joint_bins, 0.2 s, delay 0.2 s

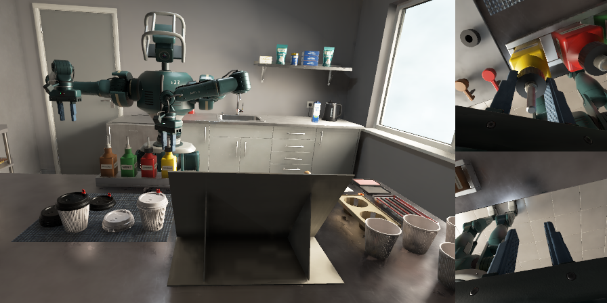R joints 115 95 -94 131 -77 108 38, 278 -379 263, 0 0 -100, 1 -100 0, 36. L joints 104 27 -106 116 97 -76 52, 367 63 167, 0 0 -100, -56 -83 0, 36. Torso joints 507. Base. Camera 1460 233 467, -96 7 -27, 6 100 5

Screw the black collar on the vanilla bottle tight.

128 128 128 128 128 128 128 83 127 128 129 127 128 127 44 0 128 128 128 128
